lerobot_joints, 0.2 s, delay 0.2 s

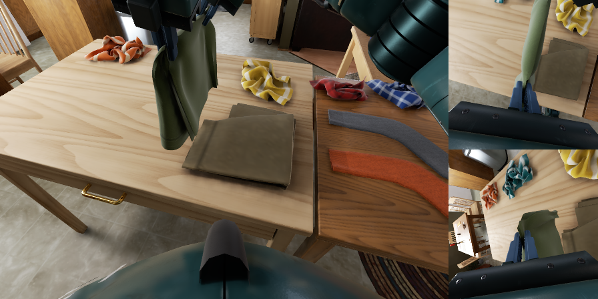R joints 101 2 -78 42 -90 67 61, 680 48 1093, 46 44 -77, -19 -80 -57, 8. L joints 109 28 -80 98 87 -103 54, 489 98 1097, 37 8 -92, -23 -96 -17, 6. Torso joints 334. Base. Head 0 48. Camera 109 -1 1260, 67 0 -74, 0 -100 0
{"right_j1.pos": 100.7, "right_j2.pos": 1.5, "right_j3.pos": -77.7, "right_j4.pos": 41.9, "right_j5.pos": -90.2, "right_j6.pos": 66.8, "right_j7.pos": 60.6, "right_grip.pos": 7, "left_j1.pos": 108.9, "left_j2.pos": 27.7, "left_j3.pos": -80.3, "left_j4.pos": 98.5, "left_j5.pos": 87.0, "left_j6.pos": -102.7, "left_j7.pos": 54.1, "left_grip.pos": 6, "t1.pos": 333.6, "forward.pos": 0.0, "left.pos": 0.0, "turn_left.pos": 0.0, "pan.pos": 0.0, "tilt.pos": 48.0}

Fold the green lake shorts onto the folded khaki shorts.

{"right_j1.pos": 100.7, "right_j2.pos": 1.7, "right_j3.pos": -77.7, "right_j4.pos": 42.2, "right_j5.pos": -90.3, "right_j6.pos": 66.7, "right_j7.pos": 60.7, "right_grip.pos": 5, "left_j1.pos": 109.0, "left_j2.pos": 27.7, "left_j3.pos": -80.3, "left_j4.pos": 98.5, "left_j5.pos": 87.1, "left_j6.pos": -102.8, "left_j7.pos": 54.4, "left_grip.pos": 1, "t1.pos": 333.7, "forward.pos": -3.2, "left.pos": -7.6, "turn_left.pos": 0.0, "pan.pos": 0.1, "tilt.pos": 47.9}
